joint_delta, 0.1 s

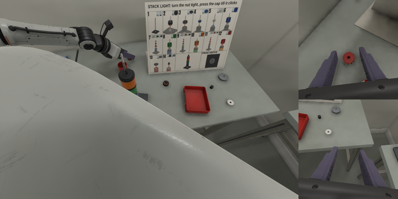R joints 53 97 -54 132 -92 42 -173, 450 -292 167, 60 38 -70, 53 -85 0, 50. L joints 61 91 -86 111 52 -26 38, 506 449 33, 70 -7 -71, -10 -100 -1, 52. Torso joints 319. Base. Head 35 60. Camera 125 38 471, 41 29 -87, 57 -82 0

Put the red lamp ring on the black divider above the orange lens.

L490487492488468511528500 B500500500
